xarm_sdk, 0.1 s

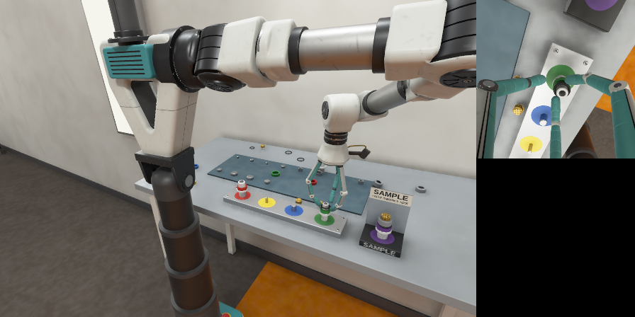R 242 -383 73, -1 3 -100, -98 21 2, 34, tips 0 -24 200, 20 12 200, -20 11 200. Base. Camera -466 -507 561, 78 47 -42, 48 -87 -8
arm.set_servo_cartesian([241.9, -383.4, 73.5, 179.1, 1.8, -102.4])
arm.set_gripper_position(164)
arm.move_thumb(0.0, -23.9, 199.9)
arm.move_index(19.9, 11.9, 199.7)
arm.move_middle(-19.6, 11.4, 199.6)
base.move(0.0, 0.0, 0.0)

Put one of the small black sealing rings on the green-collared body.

arm.set_gripper_position(208)
arm.move_thumb(0.0, -27.8, 199.8)
arm.move_index(23.3, 14.9, 199.6)
arm.move_middle(-23.8, 13.9, 199.5)
